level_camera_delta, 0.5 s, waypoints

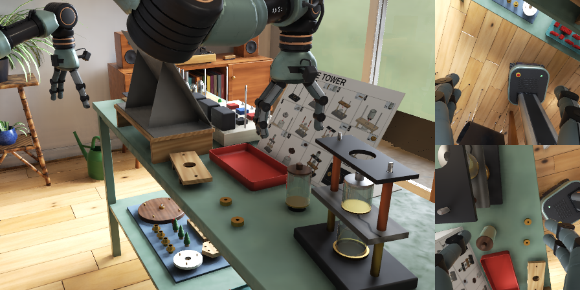R 142 273 820, 0 100 0, -96 0 -28, 102, tips 0 -60 145, 12 59 146, -12 59 147. L -429 331 1255, 0 100 0, 77 0 -63, 126, tips 0 75 145, 12 -74 147, -12 -74 147. Base. Camera 525, 0 36 93, 100 0 0

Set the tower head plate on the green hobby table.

R592487436500500500506t500496500i500503500m500504500 L500500500500500500500
